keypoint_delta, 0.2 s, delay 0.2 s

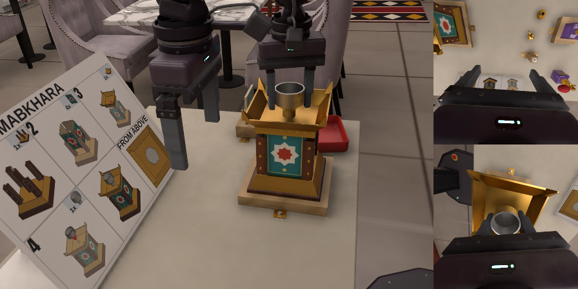R 107 344 690, 0 100 0, -100 0 0, 53. L -48 275 471, 0 100 0, -33 0 -95, 110. Camera 1296, -4 53 85, 100 8 0

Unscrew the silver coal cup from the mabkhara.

R499500499492499517510499484 L501500500499499501499499501
